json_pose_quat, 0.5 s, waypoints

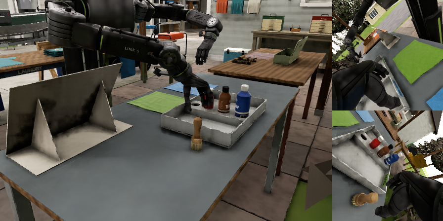R 612 -114 962, 25 -7 -97, 27 96 0, 56, tips 13 5 105, 18 73 106, 3 74 105, -11 74 103, -23 76 91. L 372 369 1005, 0 0 -100, 1 100 0, 60, tips 13 -3 104, 17 -76 105, 3 -76 105, -11 -76 102, -23 -78 91. Base. Camera 979 -810 1260, -54 76 -37, 82 58 0
{"right": {"position": [0.612, -0.114, 0.962], "rotation": [0.130, 0.133, 0.982, -0.017], "gripper": 0.056, "thumb": [0.013, 0.005, 0.105], "index": [0.018, 0.073, 0.106], "middle": [0.003, 0.074, 0.105], "ring": [-0.011, 0.074, 0.103], "little": [-0.023, 0.076, 0.091]}, "left": {"position": [0.372, 0.369, 1.005], "rotation": [0.000, -0.006, -1.000, 0.001], "gripper": 0.060, "thumb": [0.013, -0.003, 0.104], "index": [0.017, -0.076, 0.105], "middle": [0.003, -0.076, 0.105], "ring": [-0.011, -0.076, 0.102], "little": [-0.023, -0.078, 0.091]}, "base": [0.000, 0.000, 0.000]}

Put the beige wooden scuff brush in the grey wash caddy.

{"right": {"position": [0.613, -0.115, 0.941], "gripper": 0.052, "thumb": [0.013, 0.009, 0.105], "index": [0.018, 0.071, 0.106], "middle": [0.003, 0.073, 0.105], "ring": [-0.011, 0.073, 0.102], "little": [-0.023, 0.075, 0.091]}, "left": {"ring": [-0.011, -0.077, 0.102]}}
